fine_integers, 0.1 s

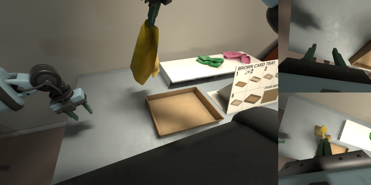R 571 -198 466, 39 2 -92, 45 -88 17, 2. L 446 156 164, -11 -13 -99, 16 -98 11, 54. Base. Head -17 49. Camera 159 -23 568, 63 -19 -75, -30 -96 0
57136,-19763,46644,29074,7481,6060,216,44644,15555,16381,30055,2348,-1857,5418,0,0,0,-2999,8506

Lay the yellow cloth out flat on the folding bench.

56572,-18963,46353,28666,8956,5715,0,44595,15280,16552,29045,3828,-2955,5418,0,-28,0,-2996,8508
